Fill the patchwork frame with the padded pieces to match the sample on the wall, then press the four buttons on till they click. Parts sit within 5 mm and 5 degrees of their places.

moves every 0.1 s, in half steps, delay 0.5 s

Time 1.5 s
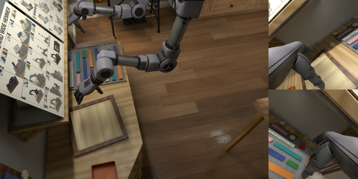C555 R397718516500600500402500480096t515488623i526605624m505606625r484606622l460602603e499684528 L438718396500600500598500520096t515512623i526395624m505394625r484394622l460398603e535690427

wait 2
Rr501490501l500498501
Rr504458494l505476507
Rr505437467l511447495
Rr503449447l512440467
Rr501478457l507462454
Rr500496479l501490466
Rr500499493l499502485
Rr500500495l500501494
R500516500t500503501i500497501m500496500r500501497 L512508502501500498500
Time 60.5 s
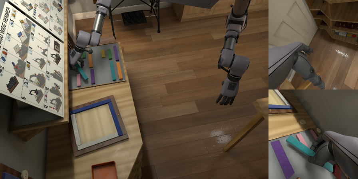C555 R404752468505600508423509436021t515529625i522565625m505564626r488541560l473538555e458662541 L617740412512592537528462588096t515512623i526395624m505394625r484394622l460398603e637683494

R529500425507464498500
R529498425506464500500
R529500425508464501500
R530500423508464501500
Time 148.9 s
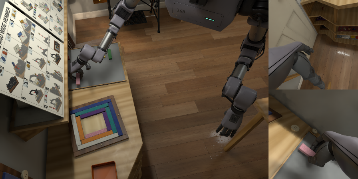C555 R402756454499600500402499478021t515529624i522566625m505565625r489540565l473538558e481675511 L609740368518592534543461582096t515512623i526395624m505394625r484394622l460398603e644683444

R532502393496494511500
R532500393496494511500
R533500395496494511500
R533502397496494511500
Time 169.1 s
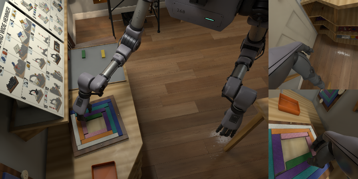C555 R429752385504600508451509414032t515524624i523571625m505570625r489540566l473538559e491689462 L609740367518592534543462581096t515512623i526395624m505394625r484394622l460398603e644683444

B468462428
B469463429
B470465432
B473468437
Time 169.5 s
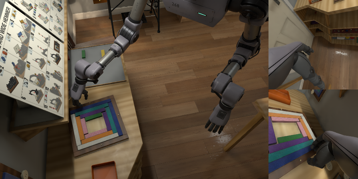C555 R417752413505600508441509420032t515524624i523571625m505570625r489540566l473538559e488689482 L594740374522592531553461576096t515512623i526395624m505394625r484394622l460398603e638683446

B477472447
B483479460
B489486474
B495494488
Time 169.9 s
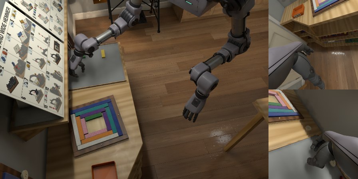C555 R405752467507600506425509434032t515524624i523571625m505570625r489540566l473538559e489689519 L570740391529592526568461563096t515512623i526395624m505394625r484394622l460398603e628684452

hold
hold
hold
hold
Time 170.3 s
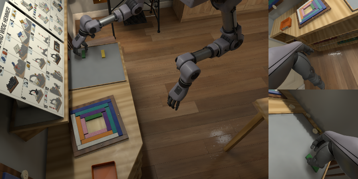C555 R404752509507600505415509448032t515524624i523571625m505570625r489540566l473538559e496689547 L554740407532592521577461551096t515512623i526395624m505394625r484394622l460398603e622684458

hold
hold
R497500501499506502500
R496502501499514504500
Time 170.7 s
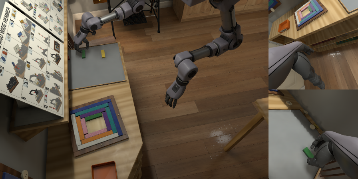C555 R405752513508600505414509449032t515524624i523571625m505570625r489540566l473538559e497689550 L553740409533592520578462549096t515512623i526395624m505394625r484394622l460398603e621683458

R495502502496522505500
R493502502495528507500
R492504504497528508500
R495508502497524508500
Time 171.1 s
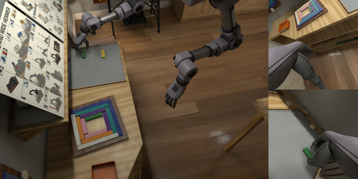C555 R405752514507600505414509450032t515524624i523571625m505570625r489540566l473538559e497689550 L553740409533592520578462549096t515512623i526395624m505394625r484394622l460398603e621683458

R497510501498518506500
R497512501501512504500
R497510501501506503500
R498508499
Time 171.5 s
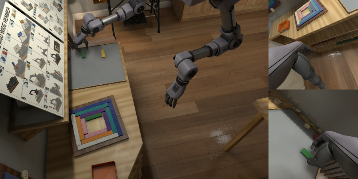C555 R403752514504600501406504466032t515524624i523571625m505570625r489540566l473538559e499690549 L553740409533592520578461549096t515512623i526395624m505394625r484394622l460398603e621683458

hold
hold
hold
hold
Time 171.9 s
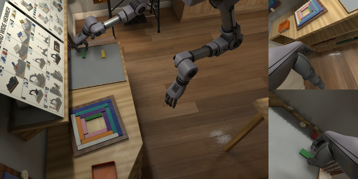C555 R402755514500600500403500477032t515524624i523571625m505570625r489540566l473538559e501690546 L553740409533592520578462549096t515512623i526395624m505394625r484394622l460398603e621683458

R497522501498504499500
R495540502498506499500
R496536501500504500500
R497522501
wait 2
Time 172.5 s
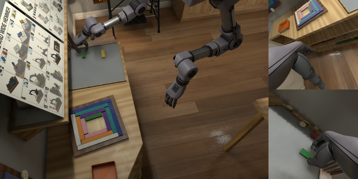C555 R402755514500600500403500478032t515524624i523571625m505570625r489540566l473538559e501690546 L553740409533592520578462549096t515512623i526395624m505394625r484394622l460398603e621683458

R500500500
Rt500503500i500498500m500497500
Rt500505500i500496500m500495500
Rm500495500
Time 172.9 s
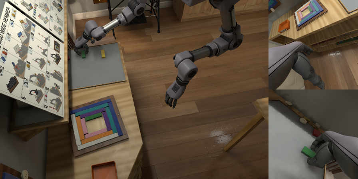C555 R401763515500600500402500481032t515524624i523571625m505570625r489540566l473538559e498690543 L553740409533592520578462549096t515512623i526395624m505394625r484394622l460398603e621683458

Rt500504500i500496500m500495500
Rt500504500i500496500m500495500
Rt500499500i500496500m500500499
R500490500t500501499i500501500m500499499
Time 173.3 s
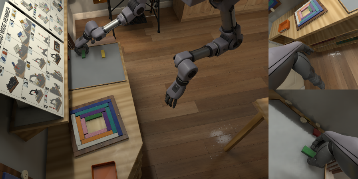C555 R401763515500600500402500481029t515525624i523570625m505569625r489540566l473538559e498690543 L553740409533592520578462549096t515512623i526395624m505394625r484394622l460398603e621683458

R500470500t500506499i500499500m500497499r500500499l500500499
R502456484501504496500r500500497l500500497
R507456456501512490500
R508466431502516484500i500497499m500496499r500500497
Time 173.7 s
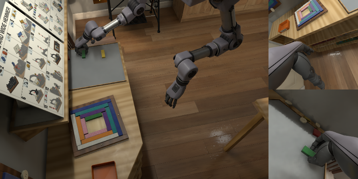C555 R401763515500600500402500481022t515528625i522565625m505564626r489540566l473538559e498690543 L553740409533592520578462549096t515512623i526395624m505394625r484394622l460398603e621683458

R510482419502518482500r500501497l500500498
R511492417501520479500i500498499
R511498421501520479500l500501498
R509500433500518483500
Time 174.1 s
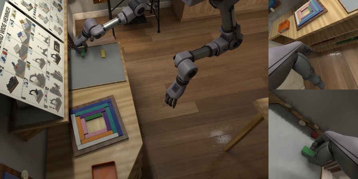C555 R402756512502600500401502483021t515529625i522566626m505564626r489540564l473538558e499690544 L553740409533592520578461549096t515512623i526395624m505394625r484394622l460398603e621683458

R507500445500512487500
R505500468500508494500
hold
hold
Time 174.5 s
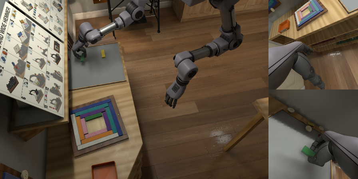C555 R405752495517599500401517498021t515528625i522565625m505564626r488541560l473538555e496687528 L553740409533592520578462549096t515512623i526395624m505394625r484394622l460398603e621683458

hold
hold
B501501504
B503504514
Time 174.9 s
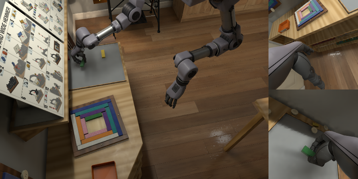C555 R406752485524597498403524506021t515528625i522565625m505564626r488541560l473539554e491683518 L553740409533592520578462549096t515512623i526395624m505394625r484394622l460398603e621683458

B505508527
B508512541
B510515553
B512518563
B513520568
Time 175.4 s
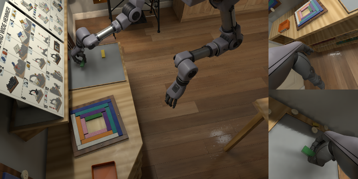C555 R406752484524597498403524506021t515528625i522565625m505564626r488541560l473539554e491683517 L553740409533592521578461549096t515512623i526395624m505394625r484394622l460398603e621683458

B513521571
B513521571
B512519567
B511517561
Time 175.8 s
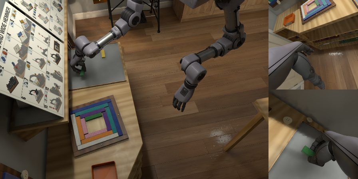C555 R409752460524597501403524494021t515528625i522565625m505564626r488541560l473539554e490683503 L564740403530592524572462558096t515512623i526395624m505394625r484394622l460398603e626683460

R499500502 B510515552
B508511540
B505507526
B502503512
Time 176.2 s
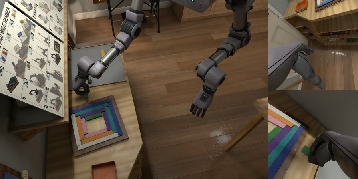C555 R422752418523597506407524474021t515528625i522565625m505564626r488541560l473539554e491683477 L585740395524592530558462572096t515512623i526395624m505394625r484394622l460398603e634683464

hold
hold
hold
hold
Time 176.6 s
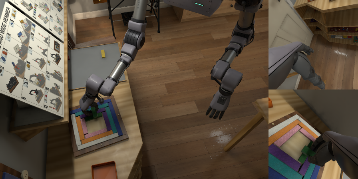C555 R438752388522597510412524459021t515528625i522565625m505564626r488541560l473539554e496683458 L603740392519592533545462581096t515512623i526395624m505394625r484394622l460398603e639683468

hold
R516500480502506494500
R529502461504510489500
R528506457504510489500
